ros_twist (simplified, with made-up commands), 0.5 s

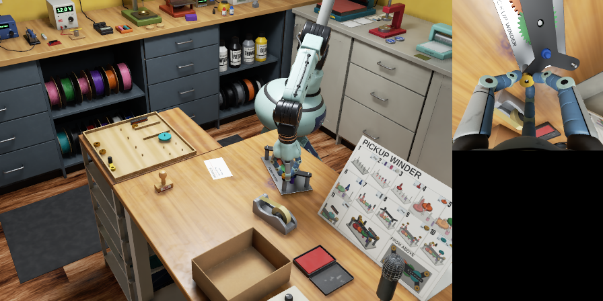R 113 -613 883, 2 7 -100, 100 -7 2, 21, tips 0 -19 147, 13 11 145, -13 13 146. Base. Camera 527 -1807 1824, -40 73 -56, 88 48 1

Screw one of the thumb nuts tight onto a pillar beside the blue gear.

twist: {linear: {x: 0.000, y: 0.000, z: 0.000}, angular: {x: 0.00, y: 0.00, z: 0.00}}
gripper: {position: 0.032}
thumb: {thumb_x: 0.000, thumb_y: -0.015, thumb_z: 0.002}
index: {index_x: 0.020, index_y: 0.004, index_z: 0.004}
middle: {middle_x: -0.015, middle_y: 0.007, middle_z: 0.002}
cmd_vel: {linear: {x: 0.000, y: 0.000}, angular: {z: 0.000}}
